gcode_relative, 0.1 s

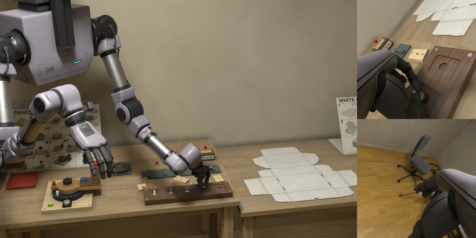R 488 -203 1243, 0 0 -100, 100 0 0, 96, tips 15 -12 123, 26 105 124, 5 106 125, -16 106 122, -40 102 103. L 431 378 879, 0 0 -100, 32 -95 0, 0, tips 15 -39 108, 21 -53 109, 5 -45 63, -12 -43 56, -28 -40 51. Base. Camera 1451 -933 1879, -61 69 -38, 76 65 -2

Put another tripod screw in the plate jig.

T2 G91 G1 X0.6 Y-0.2 Z-1.6
